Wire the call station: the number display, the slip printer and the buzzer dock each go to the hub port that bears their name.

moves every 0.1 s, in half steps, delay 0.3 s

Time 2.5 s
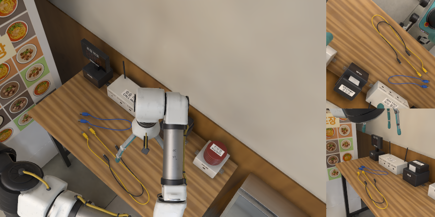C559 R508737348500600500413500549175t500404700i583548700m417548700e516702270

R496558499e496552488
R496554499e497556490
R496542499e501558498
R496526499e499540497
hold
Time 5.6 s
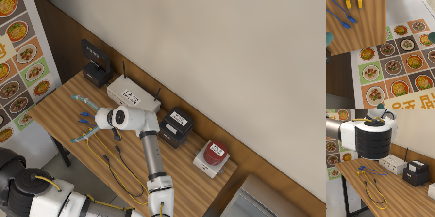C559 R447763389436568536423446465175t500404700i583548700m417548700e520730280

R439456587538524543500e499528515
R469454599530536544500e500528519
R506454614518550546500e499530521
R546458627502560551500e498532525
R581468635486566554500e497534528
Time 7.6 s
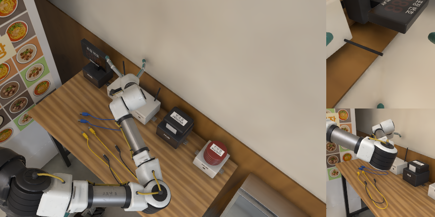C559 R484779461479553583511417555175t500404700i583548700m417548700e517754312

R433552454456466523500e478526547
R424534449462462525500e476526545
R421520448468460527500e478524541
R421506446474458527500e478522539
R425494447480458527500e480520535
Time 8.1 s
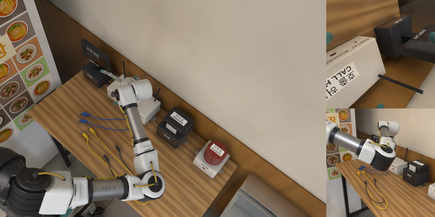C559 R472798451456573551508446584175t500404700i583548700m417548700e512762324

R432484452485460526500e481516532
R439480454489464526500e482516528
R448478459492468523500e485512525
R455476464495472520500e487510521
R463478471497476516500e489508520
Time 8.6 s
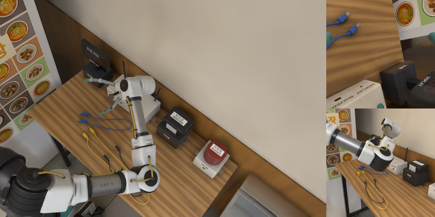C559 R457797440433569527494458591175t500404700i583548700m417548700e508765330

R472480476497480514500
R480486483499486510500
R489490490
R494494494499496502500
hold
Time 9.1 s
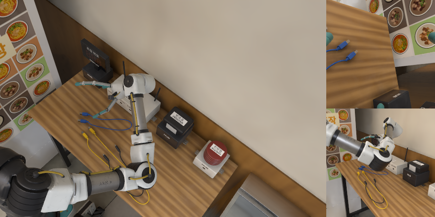C559 R449793433421560512482459590175t500404700i583548700m417548700e506768334

R496498499
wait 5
R494496498
hold
hold
hold
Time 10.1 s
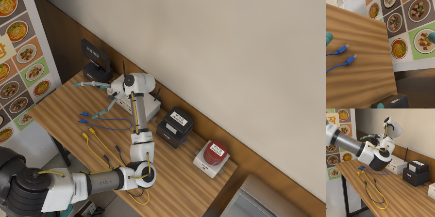C559 R448792432420559509481459589175t500404700i583548700m417548700e505768335

R496516501t500502500i499499500m501499500
R493536502t500507500i494496500m506496500
R489552501t500512500i490494500m510494500
R487558500t500511500i490495500m510495500
R486558497t500511500i490495500m510495500
R488558498t500511500i490495500m510495500
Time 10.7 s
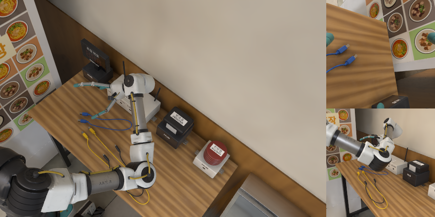C559 R447794432420559509481459589173t500407700i581546700m419546700e505769334

R488562498t500511500i491494500m509494500
R488562498500500500500t500511500i491494500m509494500
R488556498t500511500i490494500m509494500
R489546501t500511500i490495500m510495500
R493528502t500511500i490495500m510495500
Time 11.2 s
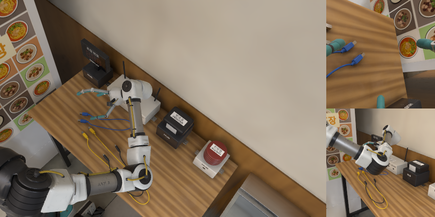C559 R445808432419559509481459589131t500429700i562536700m438536700e501775333

Rt500511500i490494500m510494500
R496504499t500511500i490494500m510494500
R496500499t500512500i490494500m510494500
Rt500512500i490494500m510494500
Rt500512500i490494500m510494500
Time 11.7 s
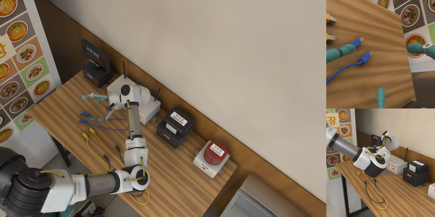C559 R444816432419558509481459589098t500445700i548528700m452528700e499777333

Rt500512500i489494500m511494500
Rt500513500i489494500m511494500
Rt500506500i489494500m511494500
Rt500506500i495497500m505497500
Rt500502499
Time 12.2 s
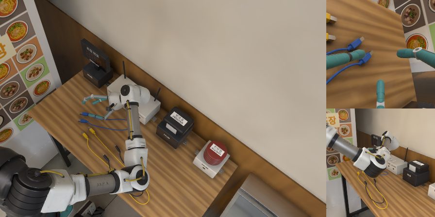C559 R444816432419559509481459589055t500467700i530517700m470517700e499777333

Rt500511497i489494496m511494496
Rt500503499i496497499m505497499
Rt500508498i489493497m511493497
Rt500495502i505503502m495503502
hold
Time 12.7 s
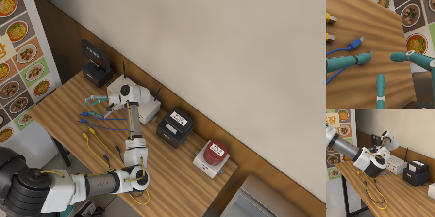C559 R444816432419559509481459589027t500480698i517510698m483510698e499777333

R497504490
R494516473
R493522464
R493516472
R494508485
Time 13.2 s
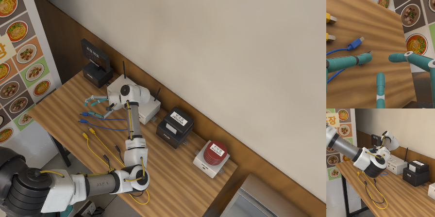C559 R444816432419559509481459589034t500476700i520512699m480512699e499777333

hold
hold
hold
R485516508500498500500t500503500i498499500m502499500
R472532514t500504499i496498499m504498499
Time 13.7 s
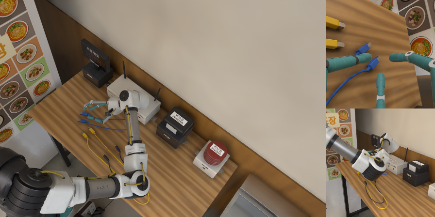C559 R443819427419559509481459589035t500476700i521512699m479512699e500779328

R468542514500496500500t500510497i489493496m511493496
R473542510t500502500i498499500m502499500
R479538506t500498501i503501501m497501501
R485532501
R489520501
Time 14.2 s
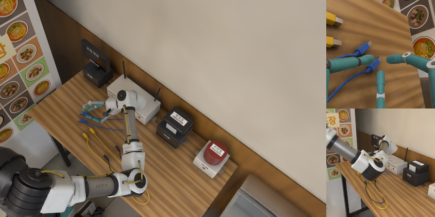C559 R439824429419558508479459589019t500483698i513508697m487508697e498780330

Ri501501501m499501501
hold
hold
Rt500505501m504497501
Rt500506501
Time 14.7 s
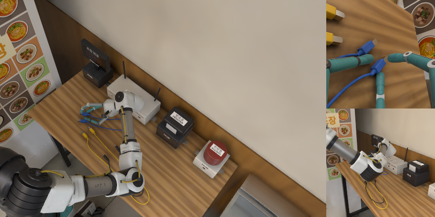C559 R437830429419558508479459589029t500480699i519511700m482511700e495783332

Rt500505500m504497502
Rm504497501
Rm506496500
Rm509495498
Rt500502500m508495497
Rt500503500m508495497
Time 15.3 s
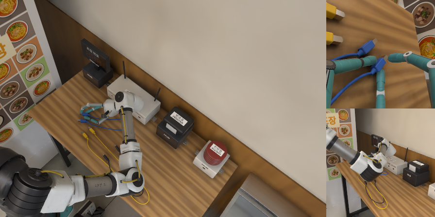C559 R437830429419558508479459589021t500486700i519511700m487507701e495783332

Rt500505500m506494497
Rm505494497
Rm502493497
Rm500492497
hold
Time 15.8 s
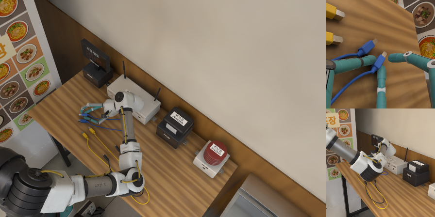C559 R437830429419558508479459589018t500484701i519511700m493506700e495783332

hold
R498492499
R497486501
R497476501
R497468501
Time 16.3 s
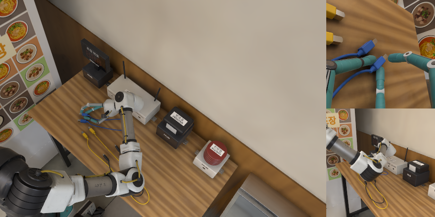C559 R437830429419558508479459589019t500485701i519511700m491505699e495783332

R497460501
R497454501
R496454501
R496458499
R496472499
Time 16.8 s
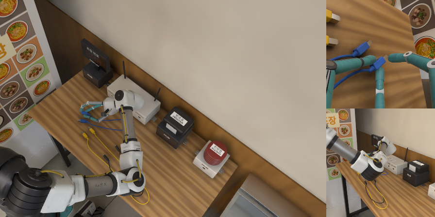C559 R437825430419559508479459589019t500485701i519511700m490504699e496782332

R498484499
hold
hold
hold
R519490487494510511500
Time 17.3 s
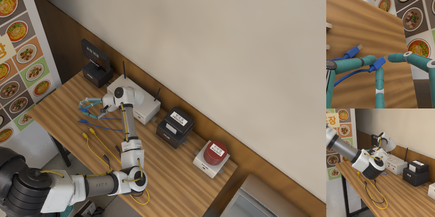C559 R437818430419559508479459589019t500485701i519511700m490504699e498780332

R540482476489520521500
R555478464483528530500
R555476462482530534500
R555480462482530534500
R557484462482530534500e516496427
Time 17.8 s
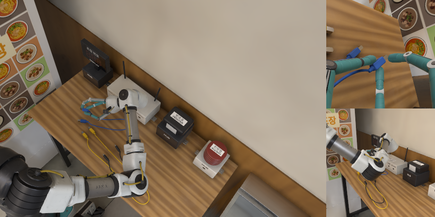C559 R441816428416553511488462592019t500485701i519511700m490504699e499780329

R560490459482530534500
R560494459482530534500
R561498457482530534500
R561504457482530534500
R561508457482532534500
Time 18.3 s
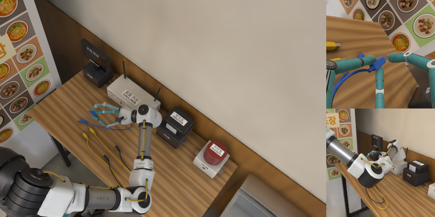C559 R454812420409532526519476595019t500485701i519511700m490504699e503780311

R560514459482532534500
R558514459484532535500
R557514456484530535500
R556512453482530534500
R553512455482530534500
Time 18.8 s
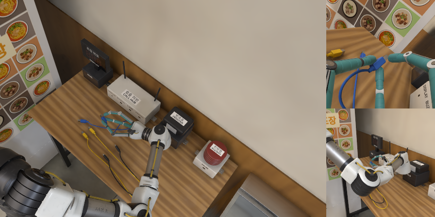C559 R467813413411514544544496590019t500485701i519511700m490504699e502780296

R553510457482530534500
R552510458482530534500e476510441
R552508458482532534500e463522441
R550508458484532535500e450534441
R548508457484532535500e443536443
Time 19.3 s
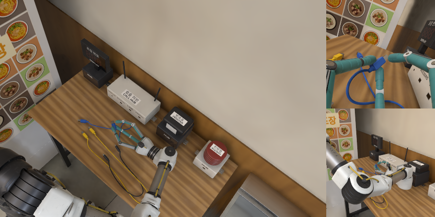C559 R478814406420501560559517579019t500485701i519511700m490504699e500780286

R548506459484530535500e438538445
R548504459482530534500e433538448
R547504461482530534500e430538451
R547504461482532534500e434530452
R548504464482532534500e437526455
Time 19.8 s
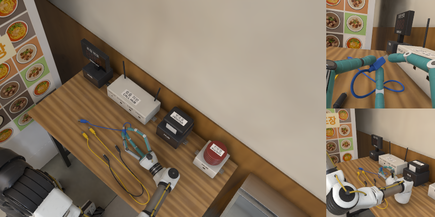C559 R490816398436492577568541561019t500485701i519511700m490504699e491785273

R548500465484532535500e441518455
R548500465484532535500e450510456
R545496467484532535500e449508457
R543496466482532534500e451502456
R543494468482532534500
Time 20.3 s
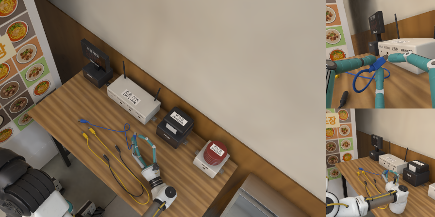C559 R502817392457489590566565539019t500485701i519511700m490504699e478791262

R543494468482532534500e463490454
R544492469482530534500e465490459
R548492470483532532500e474484458
R549492474485532533500e489472458
R549494479483532532500e506460458
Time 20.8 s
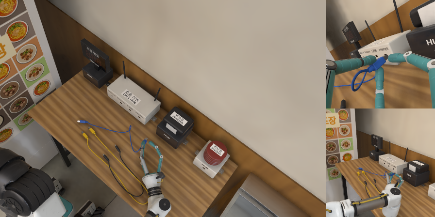C559 R513816385481494598553583515019t500485701i519511700m490504699e468790252

R550500489482532534500e520454465
R546506501482530534500e525460475
R533516515486526529500e523476493
R519522525490520522500e521490505
R507516522494514513500e516496508
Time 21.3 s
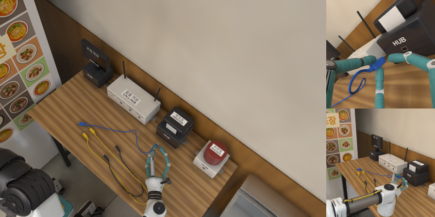C559 R527817381505506600530595493019t500485701i519511700m490504699e468782242

R502510513
hold
hold
hold
hold
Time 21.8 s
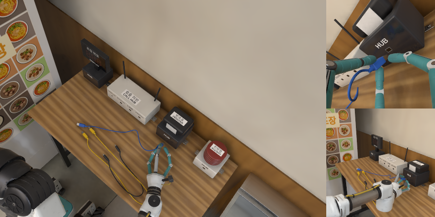C559 R530821385514512598519597486019t500485701i519511700m490504699e471780242

hold
R497496501
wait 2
R513496519499494497500
R526496534497490495500
R528498537
R514500526
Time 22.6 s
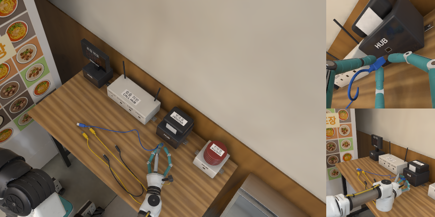C559 R530821385514512598519597486019t500485701i519511700m490504699e472780243

R503500516
R497500509
R497500509
R497500508498500499500
R500498506499496497500
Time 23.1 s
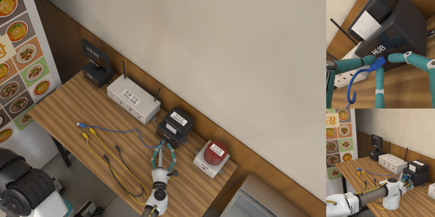C559 R534821390510512599522596486019t500485701i519511700m490504699e477780248

R505498504499490497500
R509500503500486500500
R512498502500486500500
R512500502500486500500
R511502504500488500500
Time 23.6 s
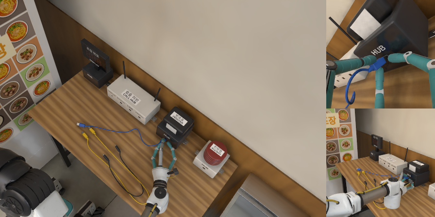C559 R534822392507513599523596486019t500485701i519511700m489504699e479781250

R509504505500490500500
R506506506
R503504505i502501501m505502501
Ri506503501m508504501
Ri510505502m509505501
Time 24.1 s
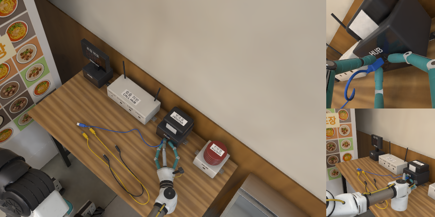C559 R536823392498513599524596488018t500484701i517510699m489503699e482782254

Ri511506502m508500499
Rt500504500i511507503m505494498
Rt500504500i511508503m501489497
hold
hold
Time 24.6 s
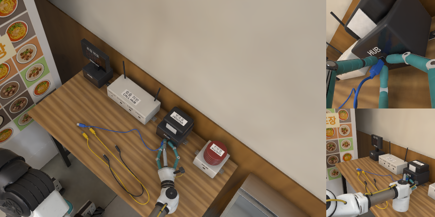C559 R536823393497513599524596488015t500488700i516509698m496511701e482782255

Ri505503502m497493498
Ri507504503m495492498
Rt500504499i506503502m497496499
Rt500501500i502501501m502499500
R501498504t500499500i501501500m505502500
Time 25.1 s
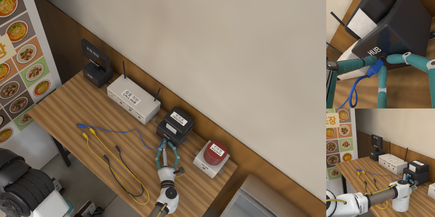C559 R536823393497513599524596488015t500487702i516510698m493507700e482782255

Rt500498500i502502500m504501500
Rt500497500i504502500m501501500
Rt500497500i506503501m499501500
Rt500494500i510505502m494503500
Rt500494498i514508502m492503499
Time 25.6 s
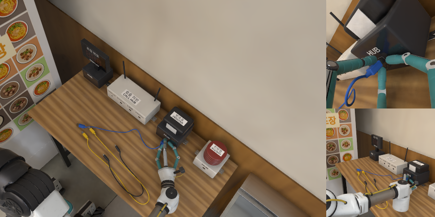C559 R537823393497513599524596488016t500486702i514509698m492509700e482782255

Rt500497498i517509503m493501499
Ri519510503m496499499
Rt500501500i520510504
R504498501500500500500t500501500i521510504m500499500
R503498499500502500500i522511504
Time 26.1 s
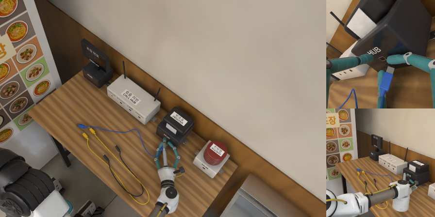C559 R536823393497513599524596488028t500478700i517510697m484512700e482782255

R495498496496514499500i523511504
R487496496490528499500i524512504
R479492495486538497500i523511504
R473488493486544497500i520509503
R468488494486546497500i516506502
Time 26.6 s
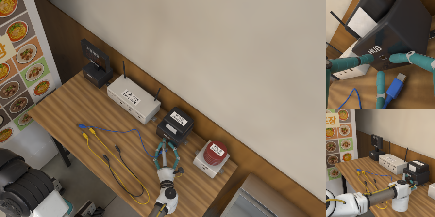C559 R535824392501514599524596486032t500480700i523515698m483510699e481780251

R467488493486546497500i509502501e570394492
R463490490485544499500i495496500e568412512
R465494486485542499500i484492499e550444521
R473498487490530499500i482491498e532468517
R485498493494518500500i486493498e515488511
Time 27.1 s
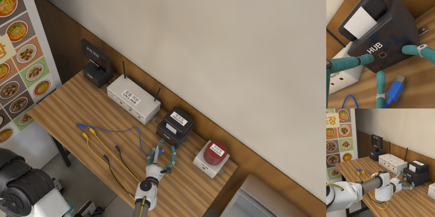C559 R533823391528523593519594471047t500480700i544524702m483510699e490763245

Ri492496499
R496496499498502499500i495497500
Ri495498500
Ri496498500
Ri497498500
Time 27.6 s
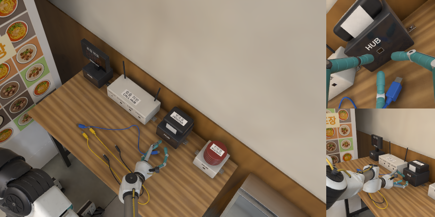C559 R530823388546529584512592462032t500480700i523513700m483510699e497756248

R494498498497500501500i498499500
R481498487487500508500
R469498479477500513500
R458496475468498519500e584356562
R465498467466500518500e592332590
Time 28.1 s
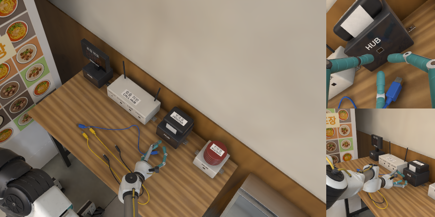C559 R530823388546529584512591461028t500480700i518510700m483510699e497755248

R480494466470502513500e580330607
R478498478478502509500
R471502492484500509500e555378637
R465506497486500510500e546388653
R467504497484498509500e533384676
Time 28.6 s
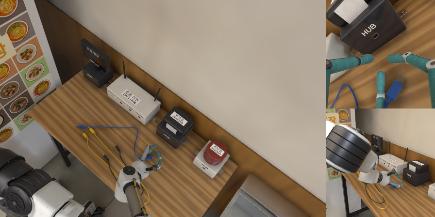C559 R524824382541549577503583445027t500480700i517510700m483510699e512728260

R472502490482500511500e513378699
R474498483480500510500e489376726
R475496481480500510500e462386745
R474496476482502509500e456420692
R472496470487502506500e469458604
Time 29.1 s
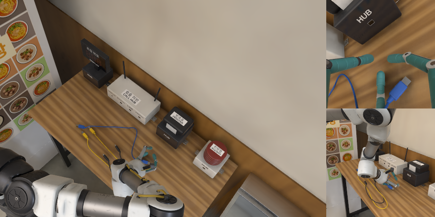C559 R518826380537560571498577436027t500480700i517510700m483510699e521704292

R479496470e490482530
R486498478496500501500e499498497
R494498492498500499500e502500494
hold
hold
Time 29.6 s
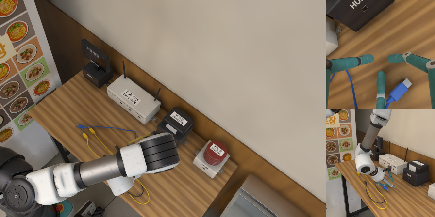C559 R512826374533570563493569428027t500480700i517510700m483510699e515688325

hold
R493482508500486494500e500492475
R489470515502472488500e503478454
R485458518503460484500e503470429
R483456520504456482500e500468430
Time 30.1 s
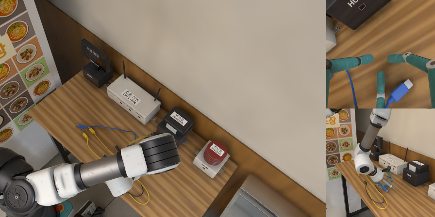C559 R512826373533570563493568427027t500480700i517510700m483510699e516688324

R487456521504454482500
R488458523502454482500
R492462523502454482500
R496468524502454482500
R499474523504452482500e494482475
